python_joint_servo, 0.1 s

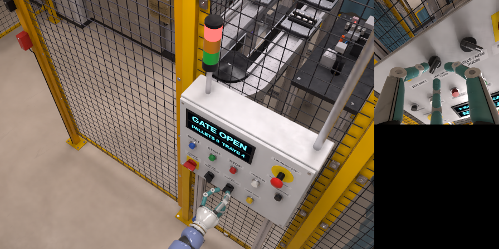R joints -63 8 20 14 -23 1 29, 828 350 1106, 71 71 1, -35 34 87, 37, tips 0 -26 146, 23 13 147, -23 13 147. Torso joints 764. Camera 579 -243 2390, 10 59 -80, 99 -16 1
arm.servo_j([-1.097, 0.146, 0.351, 0.247, -0.397, 0.022, 0.507])
arm.gripper.move(0.037)
arm.move_thumb(0.000, -0.026, 0.146)
arm.move_index(0.023, 0.013, 0.147)
arm.move_middle(-0.023, 0.013, 0.147)
torso.move(0.764)

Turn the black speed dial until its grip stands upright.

arm.servo_j([-1.106, 0.155, 0.351, 0.235, -0.405, 0.028, 0.498])
arm.move_thumb(0.000, -0.027, 0.146)
arm.move_index(0.023, 0.014, 0.147)
